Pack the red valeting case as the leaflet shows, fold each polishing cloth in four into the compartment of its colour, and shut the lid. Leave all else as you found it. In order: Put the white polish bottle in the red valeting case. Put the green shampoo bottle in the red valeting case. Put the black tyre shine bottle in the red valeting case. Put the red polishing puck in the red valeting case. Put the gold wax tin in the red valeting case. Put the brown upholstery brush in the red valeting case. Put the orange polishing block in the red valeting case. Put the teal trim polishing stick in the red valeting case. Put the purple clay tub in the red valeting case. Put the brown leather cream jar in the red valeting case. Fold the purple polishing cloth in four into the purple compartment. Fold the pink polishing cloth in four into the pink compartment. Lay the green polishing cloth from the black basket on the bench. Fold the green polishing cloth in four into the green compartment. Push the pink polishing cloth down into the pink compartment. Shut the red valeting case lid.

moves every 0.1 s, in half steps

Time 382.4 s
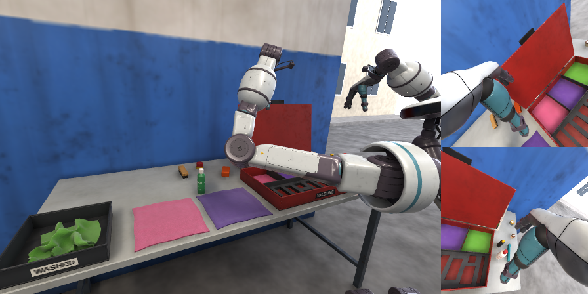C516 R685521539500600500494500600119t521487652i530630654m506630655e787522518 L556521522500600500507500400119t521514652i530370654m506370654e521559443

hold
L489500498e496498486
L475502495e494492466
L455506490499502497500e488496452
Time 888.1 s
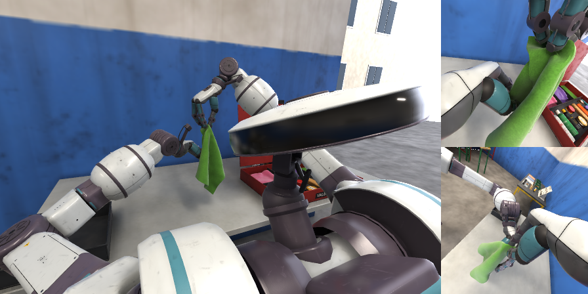C516 R484537469500600500410500456002t525537653i531560654m505559654e585554453 L486579476576562522527500404002t521457653i530435655m506435655e389594353

Lt500496500i500505499m500505500
Lt500495500m500504500
Lt500494500
Lt500496499
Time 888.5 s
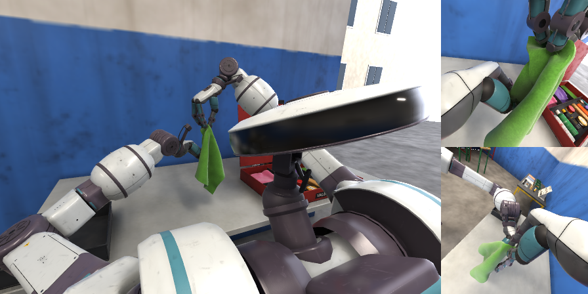C516 R484537469500600500410500456002t525537653i531560654m505559654e585554453 L486579476576562522527500404000t521456654i530435655m506439655e389594353

Lt501489497i499509497m500504498
Lt502483494i499514495m501506497
Lt502480494i499515495m501506497
hold
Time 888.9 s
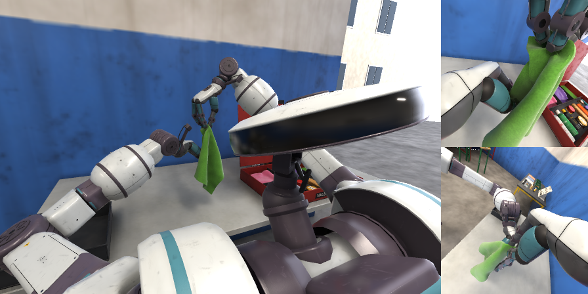C516 R484537469500600500410500456002t525537653i531560654m505559654e585554453 L486579476576562522527500404000t521455654i530437655m506440655e389594353

hold
hold
hold
hold
hold
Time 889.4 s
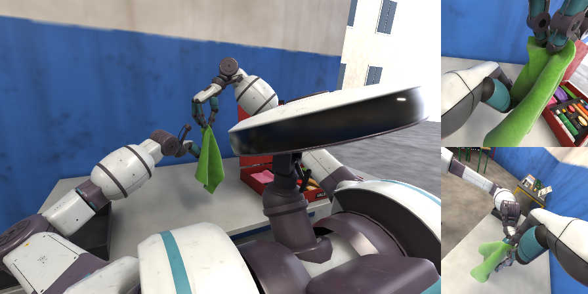C516 R484537469500600500410500456002t525537653i531560654m505559654e585554453 L486579476576562522527500404000t521454654i530436655m506439655e389594353

hold
hold
hold
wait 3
R501500498 L499498502501502503500
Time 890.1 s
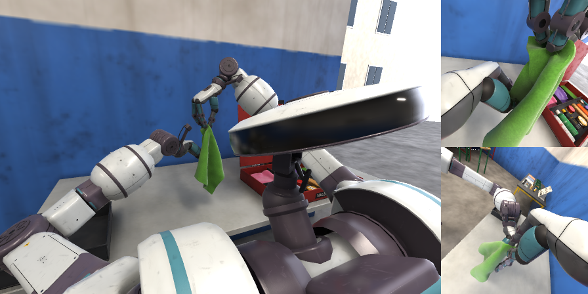C516 R484537469500600500410500456002t525537653i531560654m505559654e585554453 L486579476576562522527500404000t521454654i530436655m506439655e389594353

R504500498500498500500 L495496504501504505500
R504500498500496500500 L493496505503506506500
R505500496500496500500 L493496505504508509500
R506500494500496500500 L490494506506510510500
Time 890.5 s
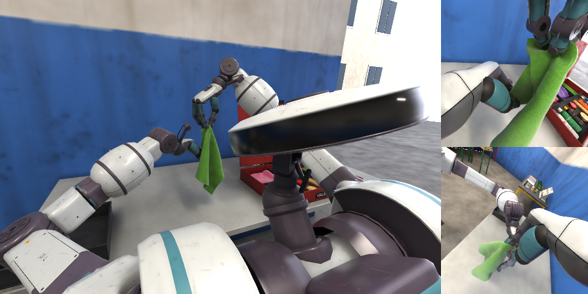C516 R485537468500600500411500454002t525537653i531560654m505559654e585554453 L485579477573566519522504403000t521454654i530436655m506439655e389592354

R508500493500496500500 L489492507506512513500
R510502494500494500500 L485492510506514513500
R511502493498494499500 L487492511507516516500
R509502492498492499500 L484490512509516517500
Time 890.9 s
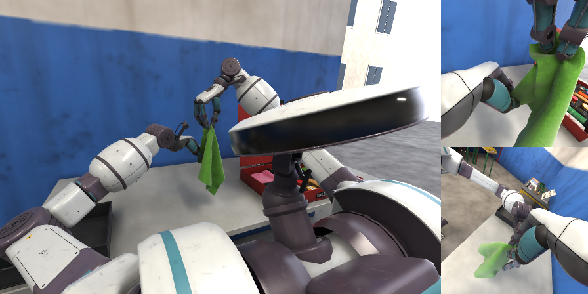C516 R487537467500600500413500451002t525537653i531560654m505559654e586555453 L482577479567572515511511401000t521454654i530436655m506439655e389590356

R510504490500492500500 L485488510510518519500
R510504490500492500500 L485486510510520519500
R513504489498492499500 L487484511509520521500
R513506489498492499500 L489484512510520522500
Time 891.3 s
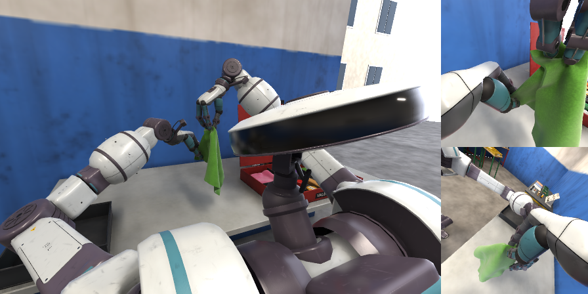C516 R490538464500600500416499446002t525537653i531560654m505559654e587557453 L478574481558581512495518402000t522454654i530436655m506439655e390586359

R513508489500490500500e514500499 L490484510512522523500
R513508489500490500500e522494499 L490484510512524523500
R516506488500490500500e522492499 L492480509511524525500e510470522
R516510488499490497500e522498499 L497484510511524525500e512470523
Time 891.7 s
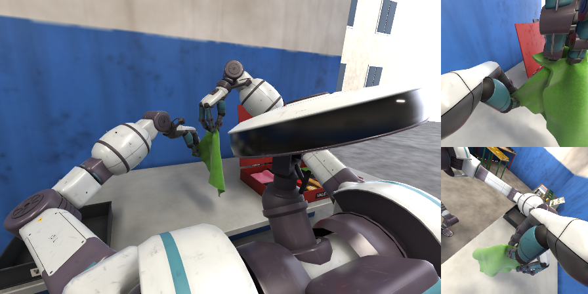C516 R492540462499600500420500440002t525537653i531560654m506559653e591557453 L476571483545589510474524406000t522454654i530436655m506439655e393581363

R516510488498490499500 L498478511511524525500
R517512487498490499500 L501484510511524525500
R516514488500490500500 L506482510513524526500
R514514487500490500500 L506484510513524526500
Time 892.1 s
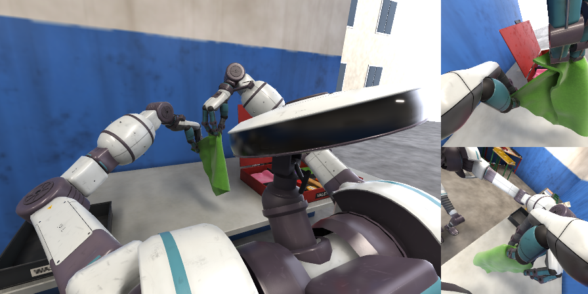C516 R496543459500600500425500434002t525537653i531560654m506559653e594558453 L476568485530595512453525415000t522454654i530436655m506440655e396575368

R515514486498492499500 L508484509511524525500
R515516486498492499500 L511486509511524525500
R514518487498490499500e520506498 L516484509511522525500
R516520488500490500500e523498497 L516486509511522525500
